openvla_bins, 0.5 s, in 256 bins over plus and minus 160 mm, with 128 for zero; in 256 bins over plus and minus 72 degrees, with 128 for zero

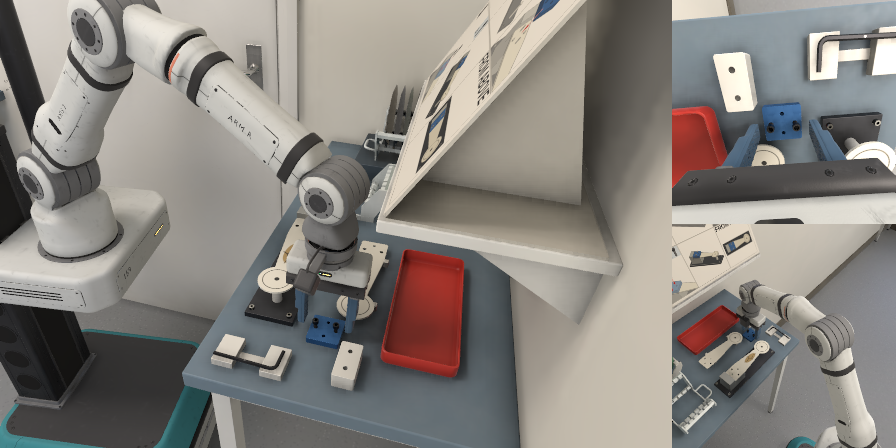R -15 140 709, -6 81 58, -97 -19 17, 62. Camera 553, 4 -82 -57

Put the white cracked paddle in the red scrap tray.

109 63 162 128 128 128 129
